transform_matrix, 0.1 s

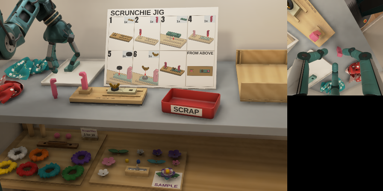R 437 -8 122, -7 7 -99, -41 91 10, 46, tips 0 -31 152, 27 16 152, -27 16 152. Camera -575 -635 541, 86 28 -43, 28 -96 -6
matrix: -0.909 -0.411 -0.070 0.437 -0.415 0.907 0.074 -0.008 0.033 0.096 -0.995 0.122; gripper: 0.046; thumb: 0.000 -0.031 0.152; index: 0.027 0.016 0.152; middle: -0.027 0.016 0.152

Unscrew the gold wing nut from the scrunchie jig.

matrix: -0.951 -0.303 -0.057 0.440 -0.306 0.950 0.065 -0.033 0.034 0.080 -0.996 0.126
